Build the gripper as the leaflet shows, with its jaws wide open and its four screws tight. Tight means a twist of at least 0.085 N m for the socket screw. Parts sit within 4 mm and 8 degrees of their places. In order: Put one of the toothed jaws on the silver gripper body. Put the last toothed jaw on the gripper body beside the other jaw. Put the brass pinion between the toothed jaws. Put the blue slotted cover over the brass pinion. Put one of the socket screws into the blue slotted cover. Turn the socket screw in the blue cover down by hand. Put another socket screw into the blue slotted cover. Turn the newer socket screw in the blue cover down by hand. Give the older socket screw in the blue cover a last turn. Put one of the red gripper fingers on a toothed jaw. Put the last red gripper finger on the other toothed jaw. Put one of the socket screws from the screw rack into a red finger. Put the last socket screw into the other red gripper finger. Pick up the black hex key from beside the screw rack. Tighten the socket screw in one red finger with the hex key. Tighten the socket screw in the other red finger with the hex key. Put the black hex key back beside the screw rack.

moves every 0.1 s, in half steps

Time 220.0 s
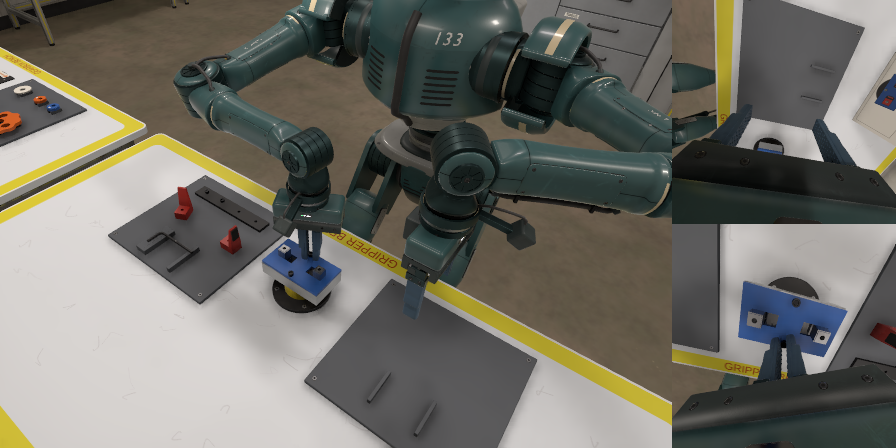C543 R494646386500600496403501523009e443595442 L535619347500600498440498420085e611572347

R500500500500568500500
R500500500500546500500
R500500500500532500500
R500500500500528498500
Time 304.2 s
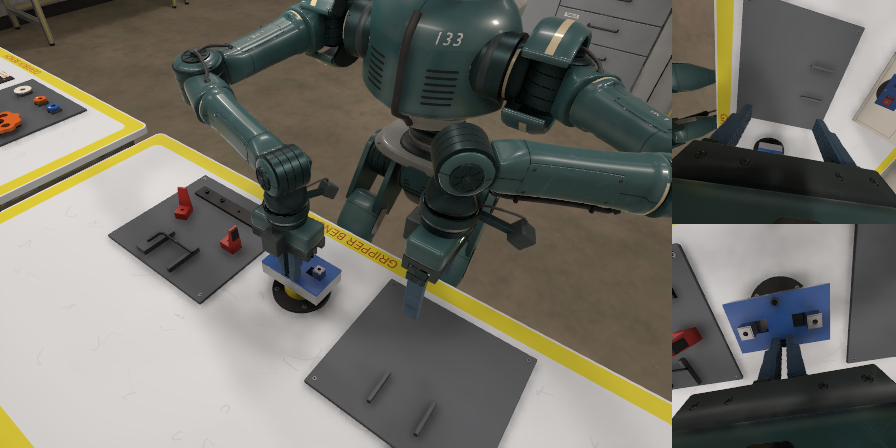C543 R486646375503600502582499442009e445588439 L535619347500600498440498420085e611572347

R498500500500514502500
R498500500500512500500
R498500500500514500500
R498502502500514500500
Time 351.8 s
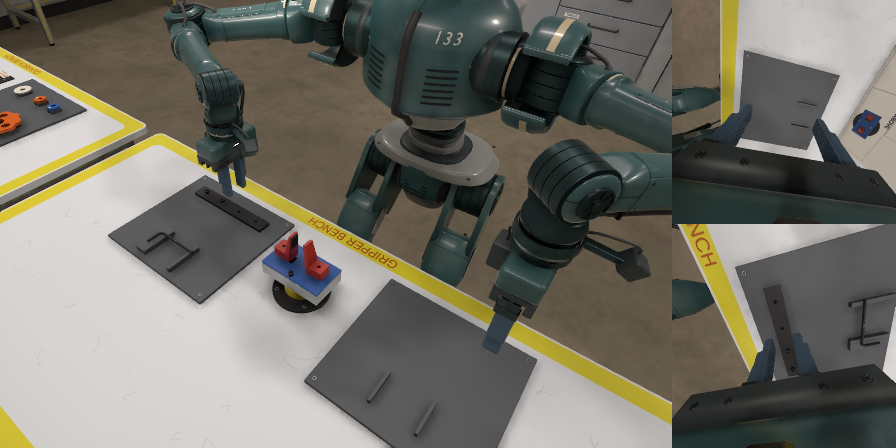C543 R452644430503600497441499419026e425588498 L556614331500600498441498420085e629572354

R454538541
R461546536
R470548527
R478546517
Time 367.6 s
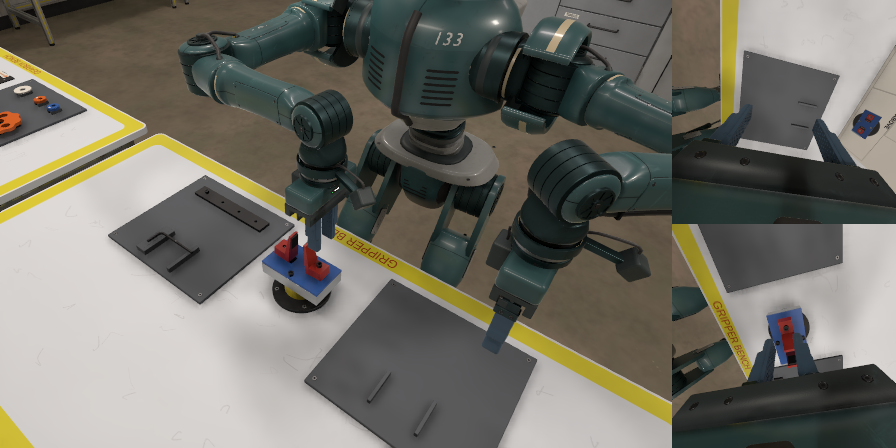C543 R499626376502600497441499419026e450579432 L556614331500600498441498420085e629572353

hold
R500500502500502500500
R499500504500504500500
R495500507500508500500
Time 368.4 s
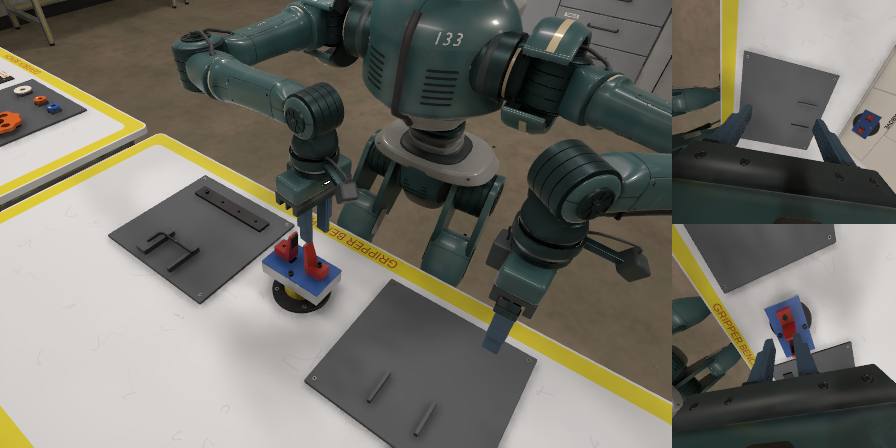C543 R496625379502600497429499429026e446579436 L556614331500600498440498420085e629572354

R474496528500534500500
R476496528500534500500
R476494528500534500500
R476496528502536500500
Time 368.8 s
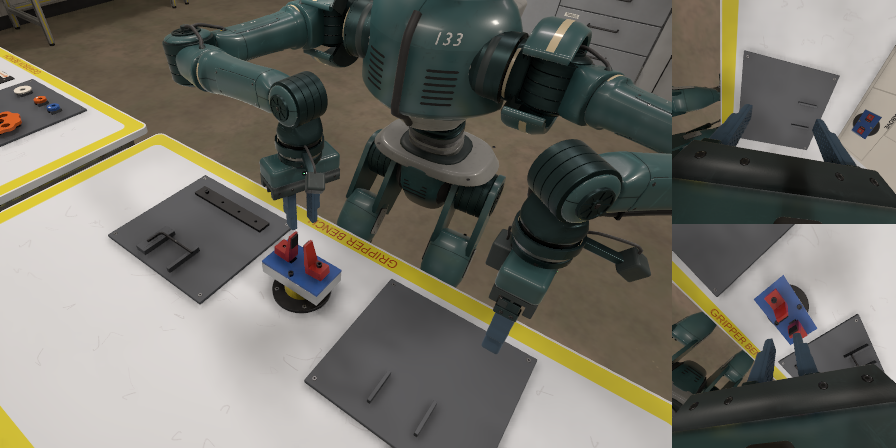C543 R491624385501600496414499449026e441579442 L556614331500600498441498420085e629572353

R476496528502536500500
R478496528500534500500
R478498528500534500500
R478500528500534500500
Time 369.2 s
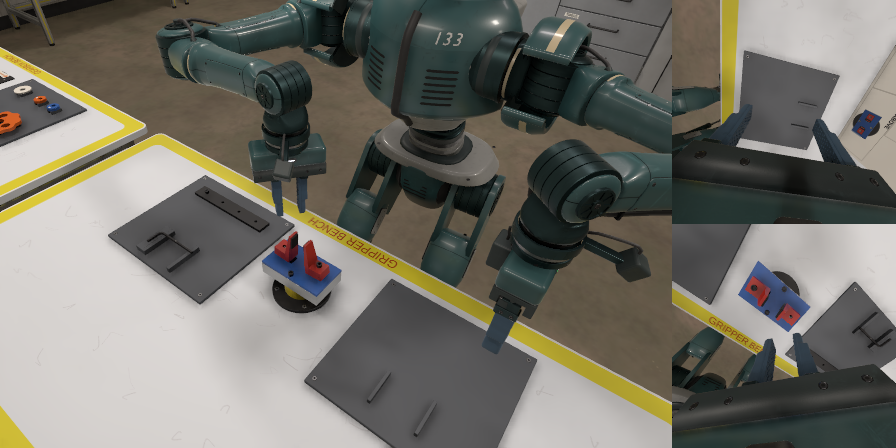C543 R485623392500600496403499477026e436580448 L556614331500600498441498420085e629572353

R478500528500534500500
R476502528500534500500
R476504528500534500500
R474508526500534500500
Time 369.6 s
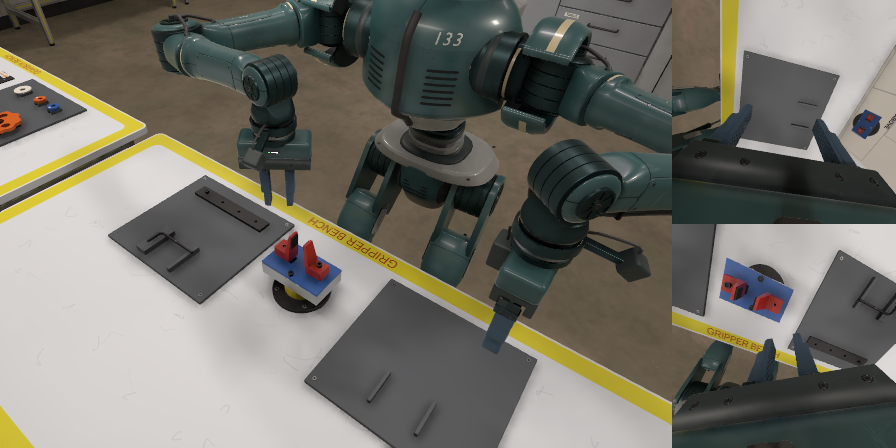C543 R480624398499600496400499503026e432580455 L556614331500600498441498420085e629572353

R474510526502534500500
R474510528502534500500
R474510528500534500500
R472508528500534500500
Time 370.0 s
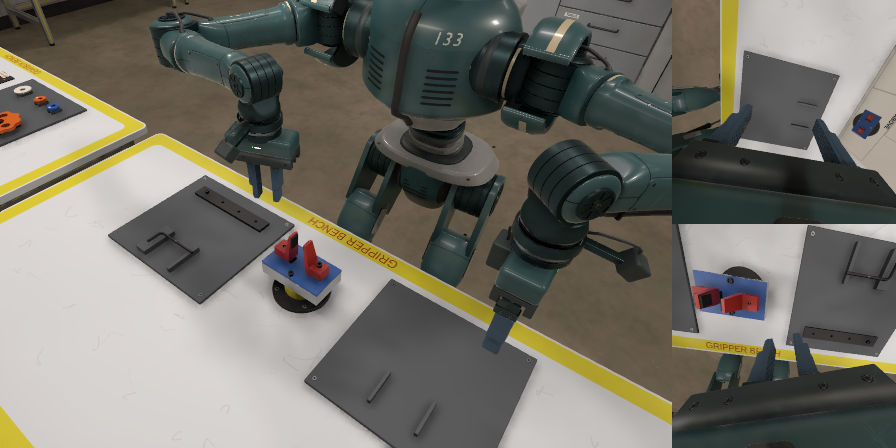C543 R474626404498600496404499528026e429581463 L556614331500600498441498420085e629572353

R472508528500534500500
R472508526500534500500
R474510526500534500500
R474512526500536500500
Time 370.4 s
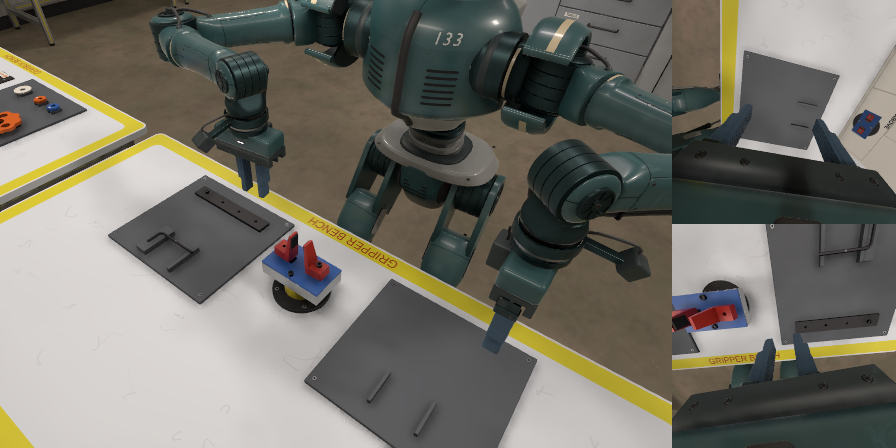C543 R468628409498600497415500552026e426582472 L556614331500600498441498420085e629572353

R474510528502536500500
R472508528502534500500
R474508526500534500500
R476510526500534500500
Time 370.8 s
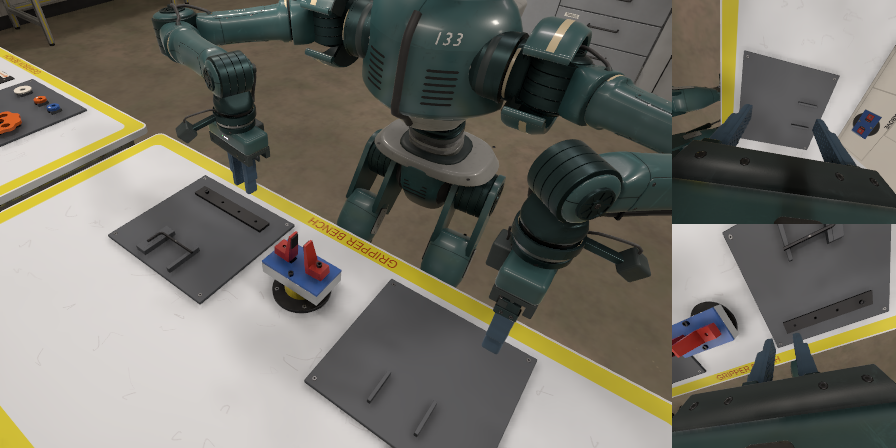C543 R462630415497600498431500573026e425583480 L556614331500600498441498420085e629572353

R476510526500534500500
R476510526500534500500
R476510528500534500500
R476510528500534500500
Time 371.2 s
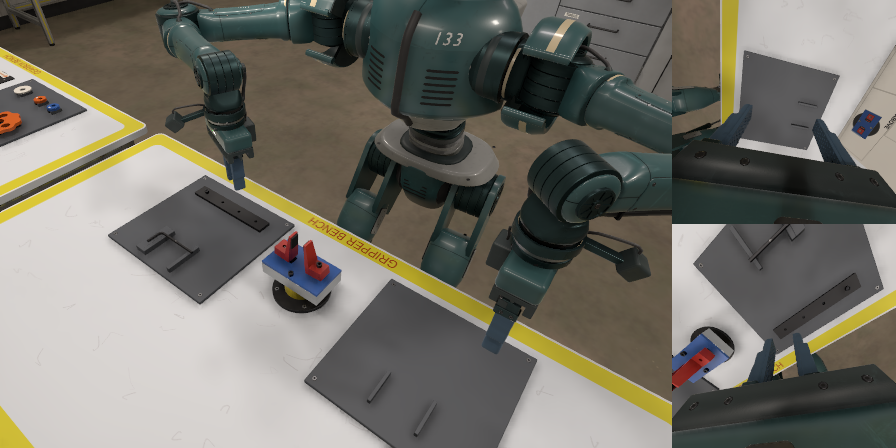C543 R457632420497600498449500586026e424584489 L556614331500600498441498420085e629572353

R476512526500534500500
R476514526502534500500
R476514526502536500500
R478514526500536502500
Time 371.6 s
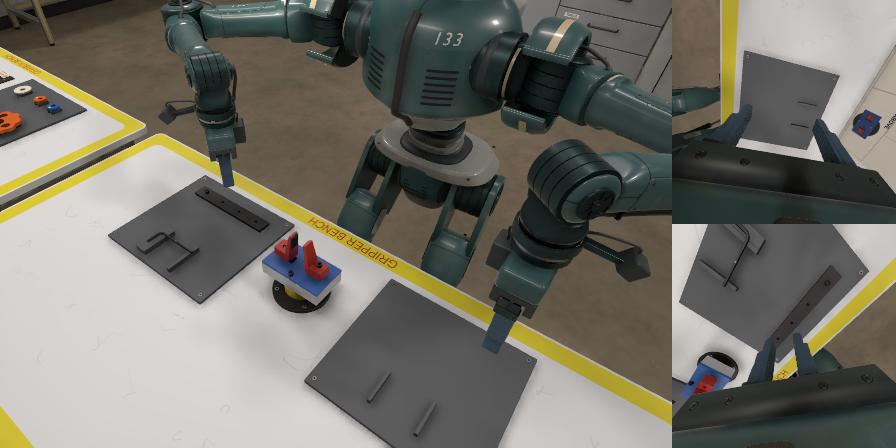C543 R451635426497600500477499597026e424585497 L556614331500600498441498420085e629572353

R478516526500534502500
R476518526500534500500
R473516524500534500500
R473516524500534500500
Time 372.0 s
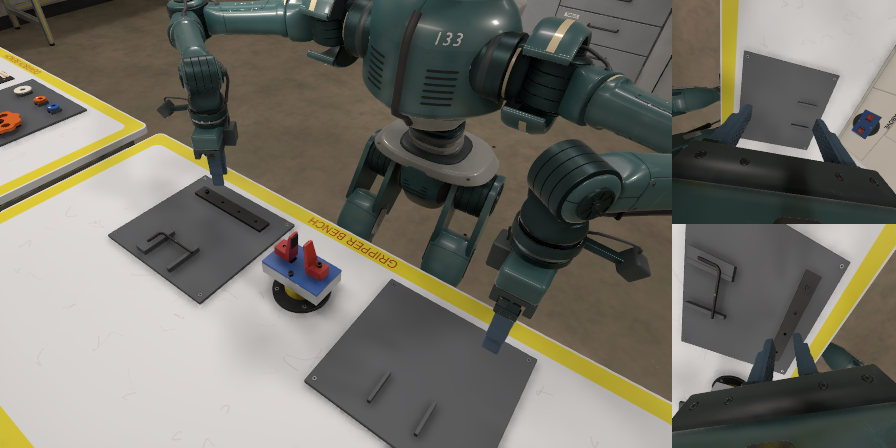C543 R446639432496600501503499600026e425585504 L556614331500600498441498420085e629572353

R476516526500534500500
R478516528500534500500
R480516527500536500500
R477516524500536500500
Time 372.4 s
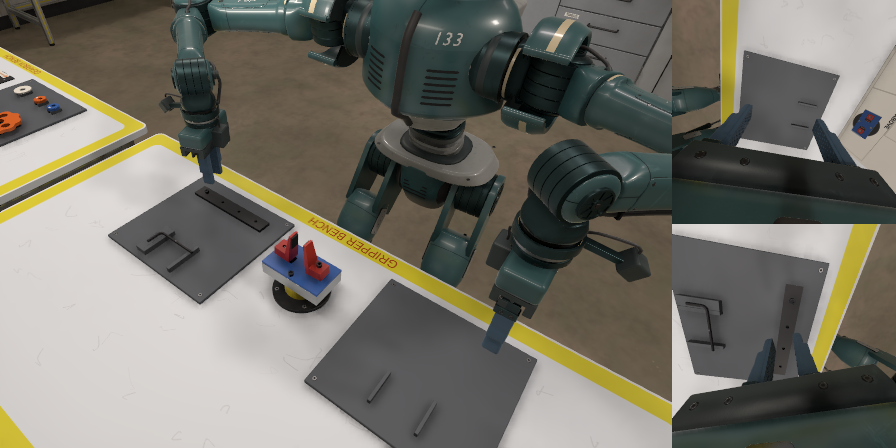C543 R441642438497600502529499596026e427585511 L556614331500600498441498420085e629572353

R477516524500534500500
R478518526500534500500
R481522523500530500500
R483528519500524500500
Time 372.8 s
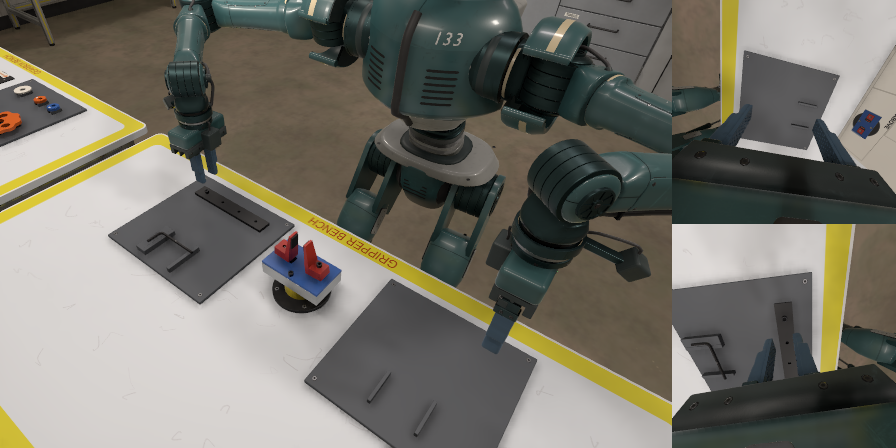C543 R436646443497600502551499586026e429584517 L556614331500600498441498420085e629572354

R484536516500518500500
R486540512500512500500
R491536505
R498526500
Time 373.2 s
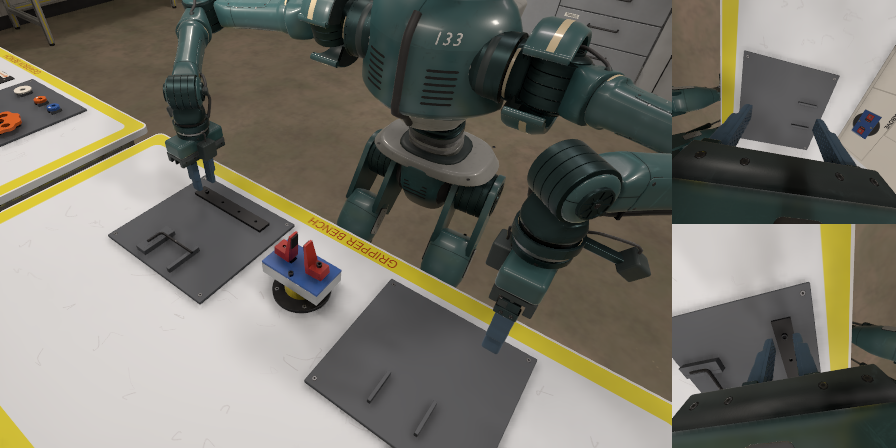C543 R433654445498600502560499580026e430586519 L556614331500600498441498420085e629572354

R502512500
hold
hold
hold
R498502500
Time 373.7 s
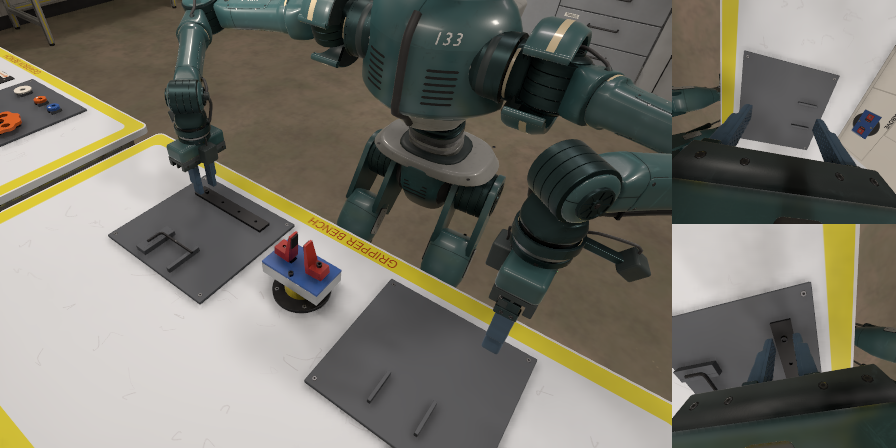C543 R434656445498600502559499580026e430586519 L556614331500600498441498420085e629572354

hold
R500504500
R502506500e497494496
R500508500
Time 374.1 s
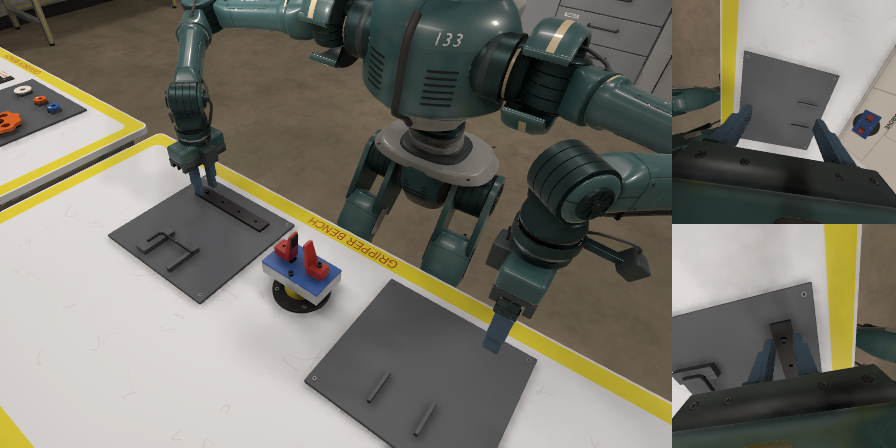C543 R433657445498600503559499581026e429586519 L556614331500600498440498420085e629573353

R500506498
R500506500
R500506500
R500506500
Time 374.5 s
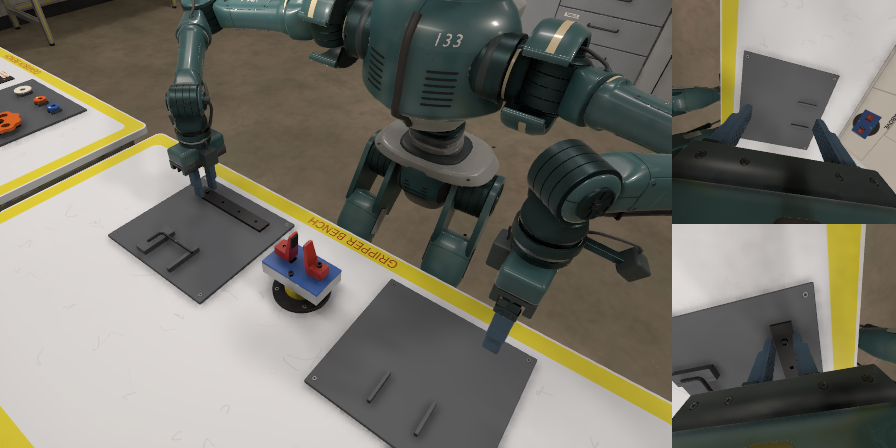C543 R433658445498600502559500580026e429586518 L556614331500600498441498420085e629573353

R502506502
R502506502
hold
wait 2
R500500500500500500474
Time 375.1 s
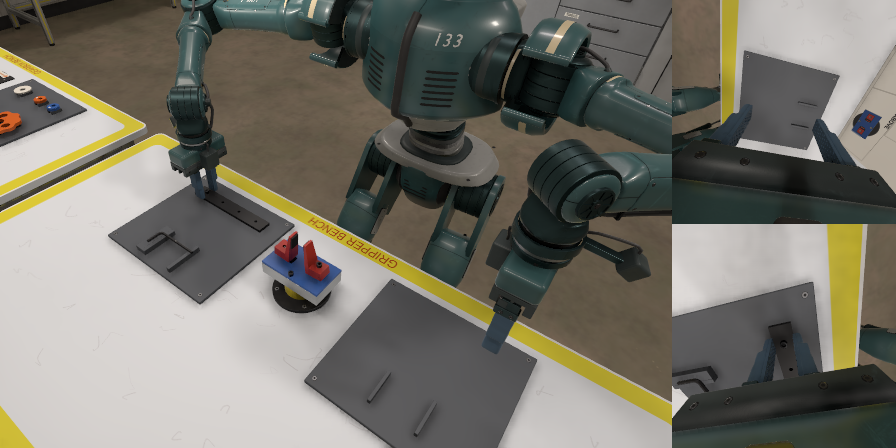C543 R434659445498600502559500580026e429586518 L556614331500600498440498420085e629573353

hold
hold
hold
hold
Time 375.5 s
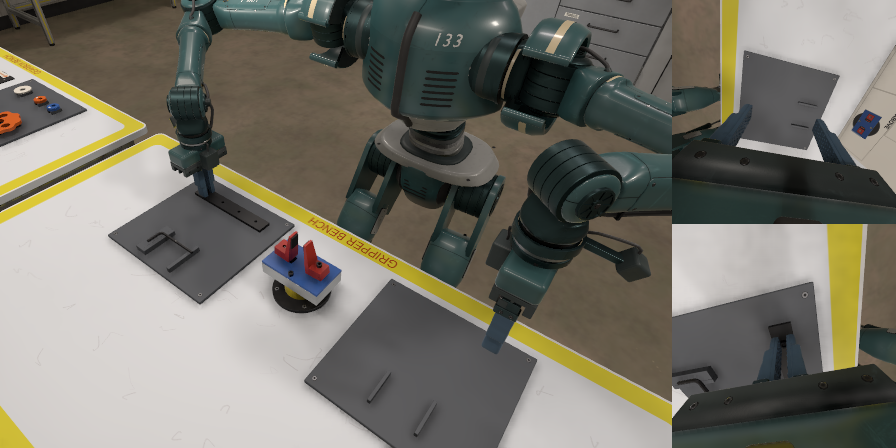C543 R434659445498600502559500580009e429586518 L556614331500600498440498420085e629573353

hold
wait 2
R498496498
R498492498
R500488498
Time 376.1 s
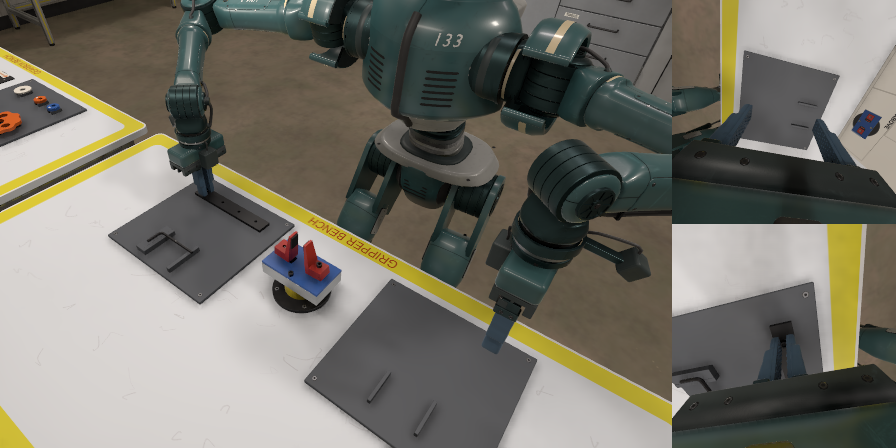C543 R433658445498600503559499580009e429586518 L556614331500600498441498420085e629573353

R500486498
R500486498
R498486500
R500486500
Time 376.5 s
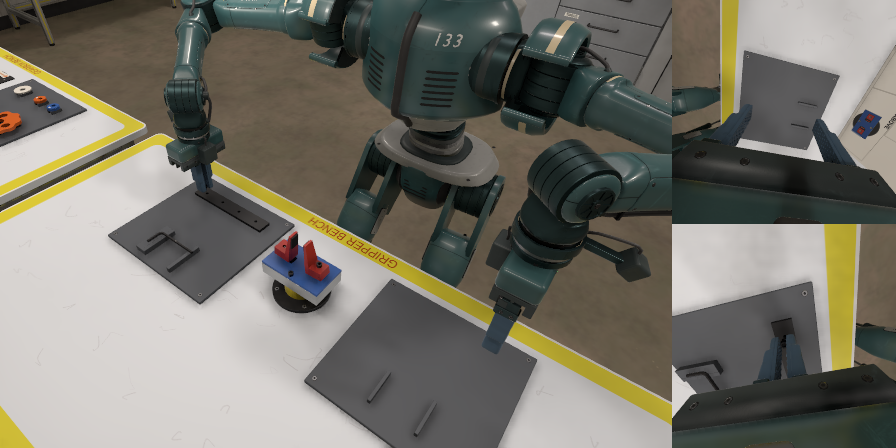C543 R433655445497600502559500580009e429585518 L556614331500600498441498420085e629573353

R502486498
R503478493
R506470489
R513466480
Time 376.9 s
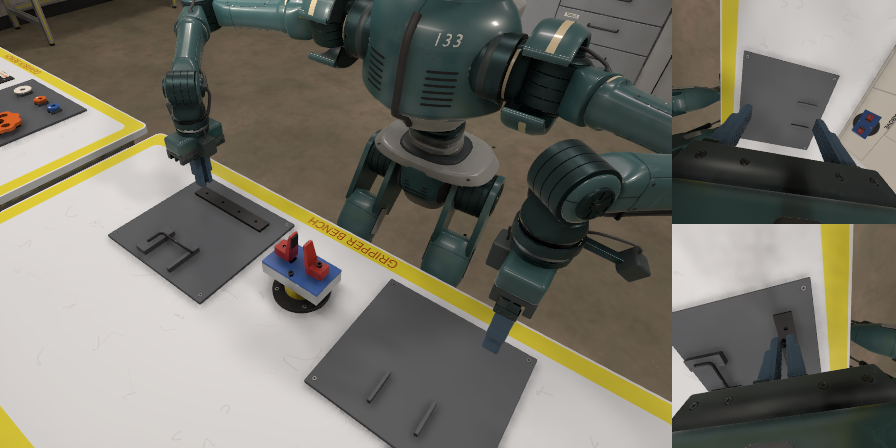C543 R434651444497600502559500580009e429584518 L556614331500600498441498420085e629573353

R520466471
R525472466
R529476463
R531482461
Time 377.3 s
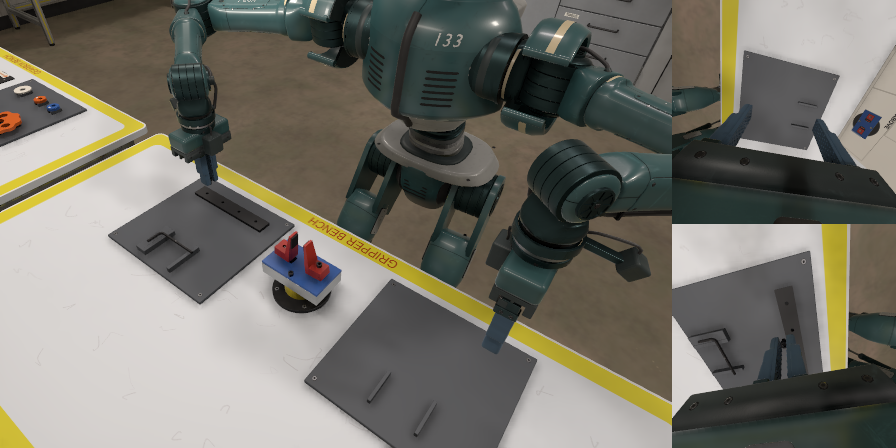C543 R439644437497600502559500581009e427585511 L556614331500600498441498420085e629573353

R532484459
R532482459
R532480457
R534482459
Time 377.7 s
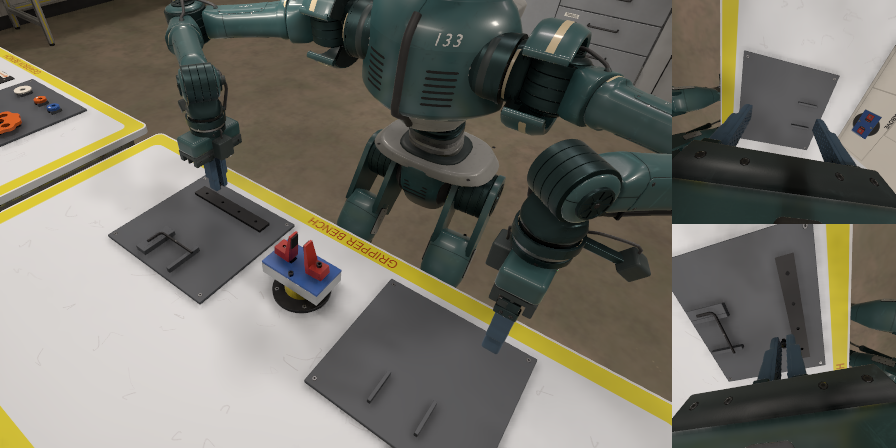C543 R447640426497600502559500580009e425586500 L556614331500600498441498420085e629573353

R535484462
R533484461
R532482457
R534486455
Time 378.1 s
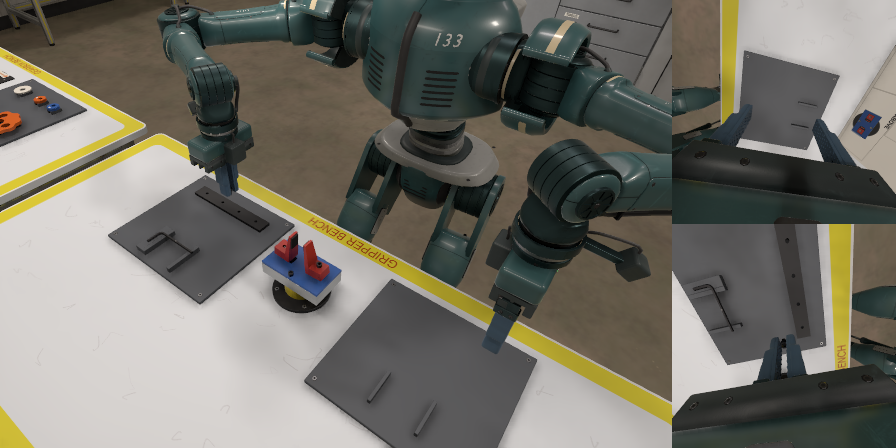C543 R455636418497600503559499580009e424586488 L556614331500600498440498420085e629573353

R536488456
R536488458e506492443
R536488458
R536492458
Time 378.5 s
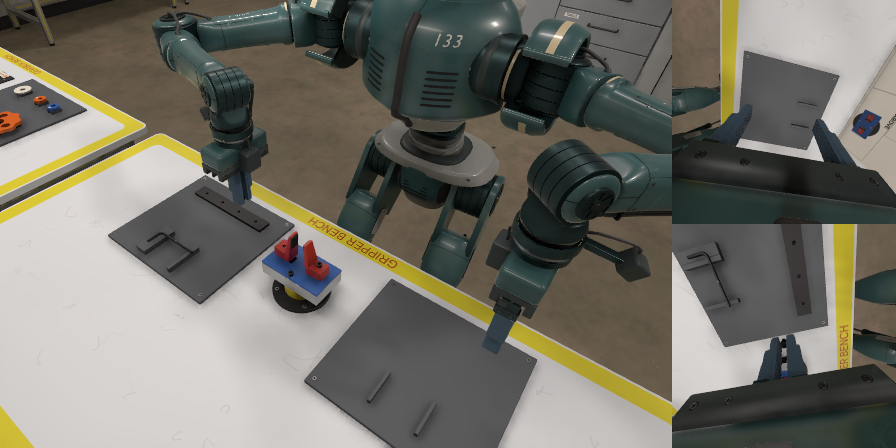C543 R463634409497600503559499580009e426585475 L556614331500600498441498420085e629573353

R539494460
R536496458
R536498456
R534500457
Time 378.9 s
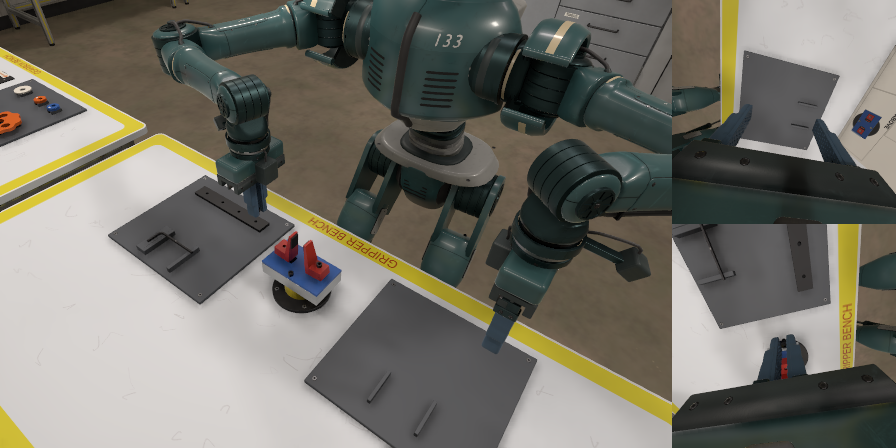C543 R471633400497600503559499580009e429586463 L556614331500600498441498420085e629573353

R534502457
R534508459
R537510460
R533510465
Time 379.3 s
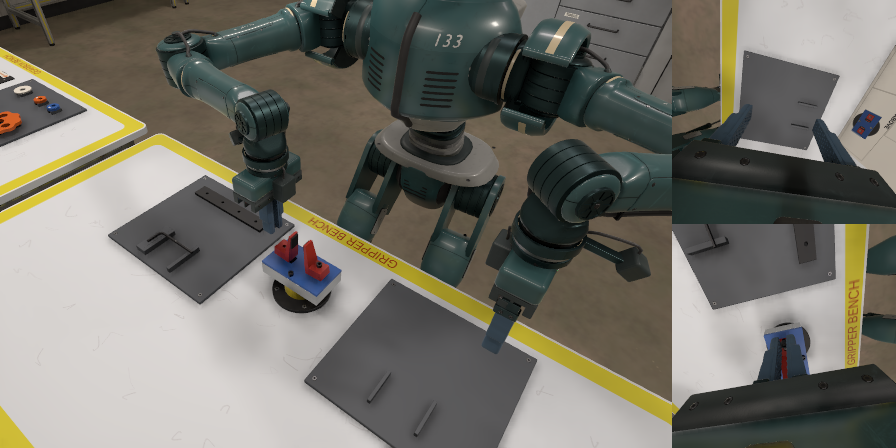C543 R479634391497600503559499580009e434586453 L556614331500600498440498420085e629573353

R528510470
R519512479
R512510488
R505506495
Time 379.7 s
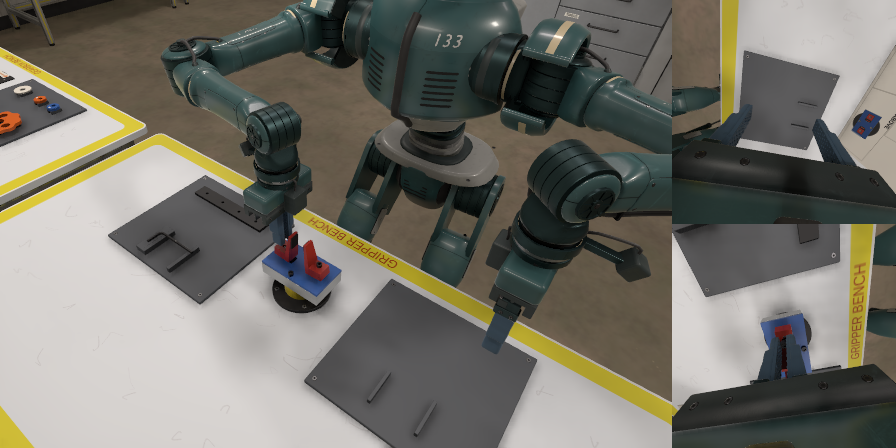C543 R482637387498600503559499581009e438588447 L556614331500600498440498420085e629573353

hold
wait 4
R500502502
hold
R498504502
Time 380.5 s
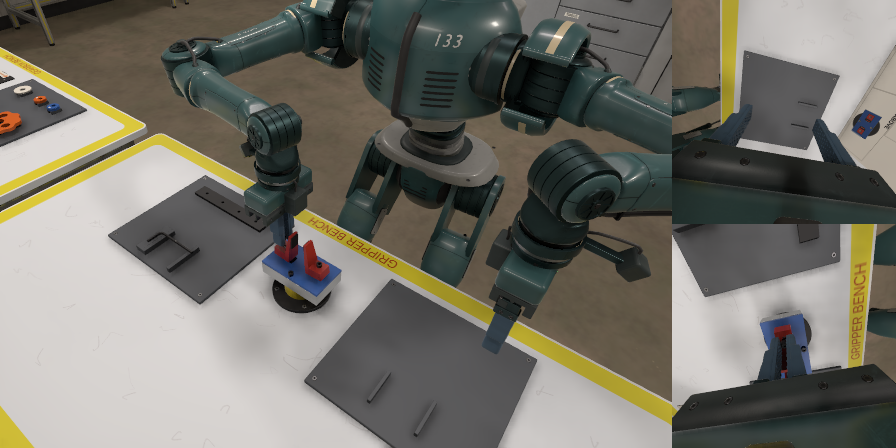C543 R482637387498600502559499580009e438588447 L556614331500600498441498420085e629573353

R498504500
R500506500
R500504502
R500502502
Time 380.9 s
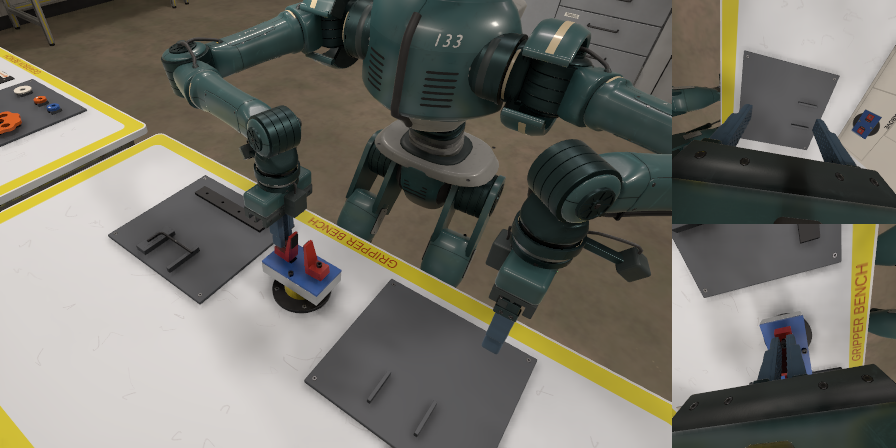C543 R482638387497600502559500580009e437588448 L556614331500600498441498420085e629573353

R500502502
R502504500
hold
R500502500
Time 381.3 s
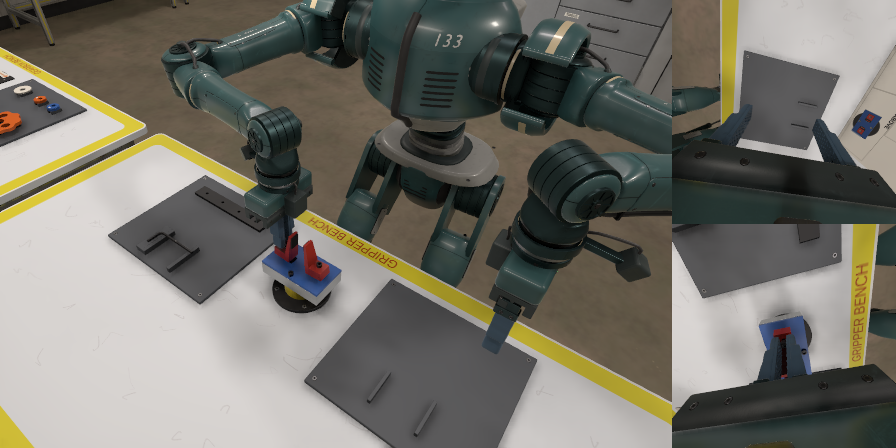C543 R482639387497600502559500580009e437589448 L556614331500600498441498420085e629573353

R500502500
R500502500
R500502500
R500504500
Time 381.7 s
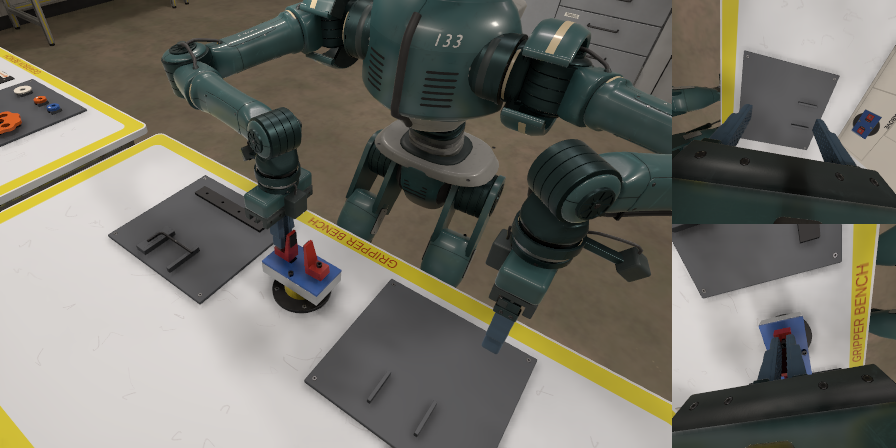C543 R482639387497600502559500580009e437589448 L556614331500600498441498420085e629573353

hold
R500500500
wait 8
R500498498
hold
hold
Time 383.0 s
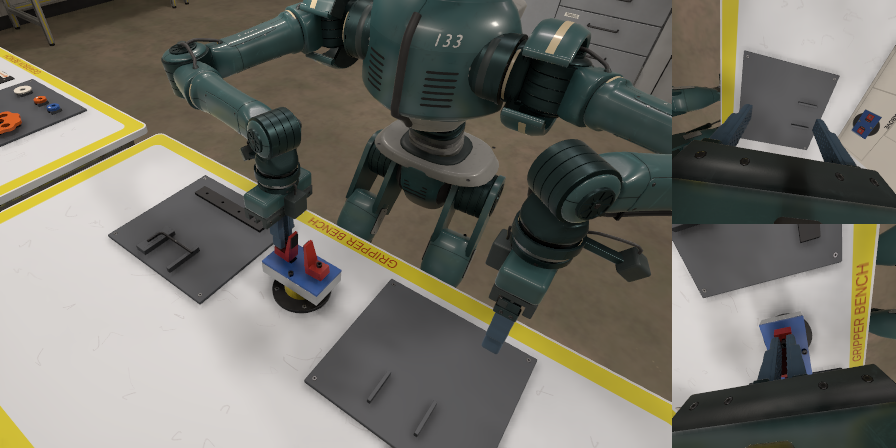C543 R482639387498600502559499580009e437589448 L556614331500600498441498420085e629573353

hold
R500502500
R502504498
R502504500
R500504500
